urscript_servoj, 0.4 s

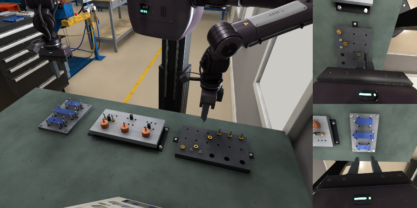R joints 119 62 -128 120 -73 6 124, 403 -282 183, 0 0 -100, 34 -94 0, 34. L joints 98 83 -122 137 -73 -16 65, 280 292 113, 0 0 -100, -97 -23 0, 5. Torso joints 832. Base. Camera 824 395 571, -69 -38 -61, -49 87 0
servoj([2.0809, 1.0830, -2.2370, 2.0898, -1.2776, 0.0985, 2.1676]) # right
rq_move(176) # right
servoj([1.7182, 1.4477, -2.1221, 2.3898, -1.2687, -0.2810, 1.1294]) # left
rq_move(244) # left
set_torso([0.832])
set_base([0.000, 0.000, 0.0000])

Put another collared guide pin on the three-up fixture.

servoj([2.0749, 1.0855, -2.2326, 2.0898, -1.2785, 0.0951, 2.1663]) # right
servoj([1.6400, 1.1837, -2.0295, 2.3733, -1.2667, -0.2629, 1.3778]) # left
rq_move(255) # left
set_torso([0.833])
